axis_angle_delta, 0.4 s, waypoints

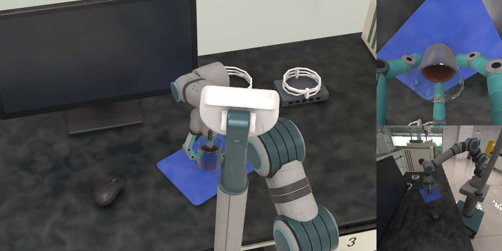R 404 497 915, 0 0 -100, 0 100 0, 63, tips 0 -43 178, 36 21 179, -33 19 178. Camera -666 -102 2312, 58 37 -73, 53 -85 0

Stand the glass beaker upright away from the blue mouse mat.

position: 0.0 0.0 2.5; rotation: 0.80 -0.60 0.05 0.1; gripper: 4.8; thumb: 0.0 2.4 -0.9; index: -3.0 -1.8 -1.6; middle: 2.9 -1.7 -1.6
